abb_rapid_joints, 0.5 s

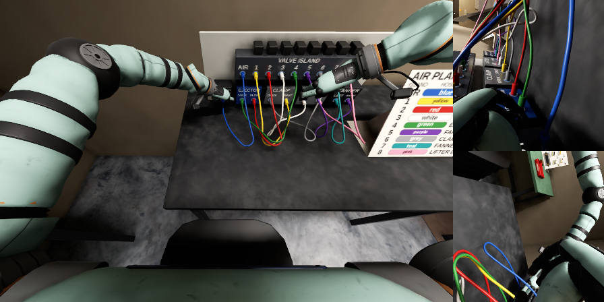R joints 129 89 -125 113 -42 47 69, 464 -228 245, 44 10 -89, -22 98 0, 14, tips 14 21 90, 14 58 91, 6 37 62. L joints 105 25 -129 58 12 20 53, 662 15 69, 53 -1 -85, 1 100 0, 14, tips 14 -21 90, 14 -58 92, 6 -36 62. Torso joints 260. Base. Head 0 52. Camera 123 -1 522, 53 0 -85, 0 -100 0
T_ROB_R: MoveAbsJ [129.4,88.9,-125.2,112.8,-41.9,47.2,69.4], vmax, fine, tool0;
T_ROB_R: g_MoveTo 14.0;
T_ROB_R: Set_thumb [13.9,20.6,90.5];
T_ROB_R: Set_index [14.3,58.0,91.2];
T_ROB_R: Set_middle [5.6,36.6,62.2];
T_ROB_L: MoveAbsJ [104.9,25.1,-128.7,58.4,12.3,20.4,52.8], vmax, fine, tool0;
T_ROB_L: g_MoveTo 13.7;
T_ROB_L: Set_thumb [14.3,-20.9,90.3];
T_ROB_L: Set_index [14.4,-58.2,91.7];
T_ROB_L: Set_middle [5.5,-36.3,62.0];
Set_torso [259.7];
Set_base [0.0,0.0,0.0];
Set_head [0.1,52.0];

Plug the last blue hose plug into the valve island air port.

T_ROB_R: MoveAbsJ [129.3,92.8,-124.9,114.2,-44.7,49.7,68.8], vmax, fine, tool0;
T_ROB_R: g_MoveTo 30.6;
T_ROB_R: Set_thumb [12.9,8.5,93.0];
T_ROB_R: Set_index [13.1,72.1,94.3];
T_ROB_R: Set_middle [5.6,36.6,61.9];
T_ROB_L: MoveAbsJ [108.8,29.8,-128.5,67.5,13.3,16.4,53.6], vmax, fine, tool0;
T_ROB_L: g_MoveTo 30.4;
T_ROB_L: Set_thumb [12.7,-8.3,93.5];
T_ROB_L: Set_index [12.8,-72.2,94.7];
T_ROB_L: Set_middle [5.5,-36.8,61.6];
Set_base [0.2,0.0,0.0];
